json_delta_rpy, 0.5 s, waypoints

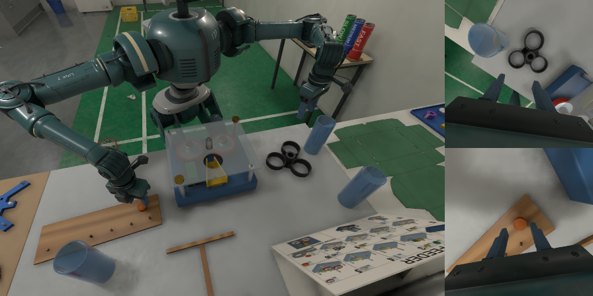R 315 -427 58, 0 0 -100, 77 63 0, 46. L 481 198 231, 0 0 -100, 1 -100 0, 58. Base. Camera 730 -407 693, -50 42 -76, 64 77 1

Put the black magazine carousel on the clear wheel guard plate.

{"right": {"position": {"x": -0.1, "y": 0.0, "z": -0.1}}, "left": {"position": {"x": 29.2, "y": -44.9, "z": -128.7}, "rotation": {"roll": -0.3, "pitch": -0.1, "yaw": 0.1}}, "base": {"forward": 0.1, "left": 0.0, "turn_left": 0.0}}
